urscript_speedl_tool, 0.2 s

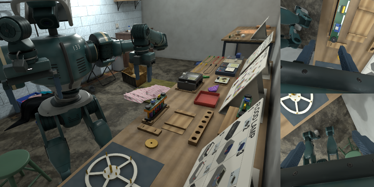R -322 245 495, 0 100 0, -80 0 -59, 110. L -4 311 803, 1 100 0, 83 0 -56, 55. Base. Camera 1328, -3 44 90, 100 6 0

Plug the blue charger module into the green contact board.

halt
